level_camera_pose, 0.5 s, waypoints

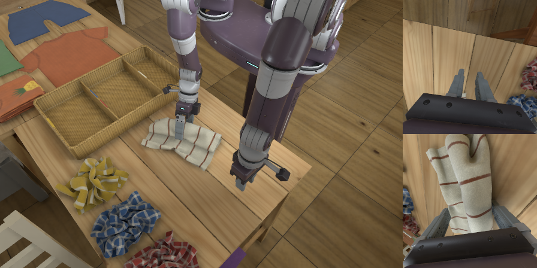R -67 790 627, -13 92 -37, 31 39 87, 94. L 122 709 370, 0 100 0, -73 -1 -69, 28. Base. Camera 831, 0 79 61, 100 1 0
R483698407487592463531539587094 L530677342500600500427499431028 B500500500

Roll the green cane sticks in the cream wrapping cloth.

R483695404489595469531532590094
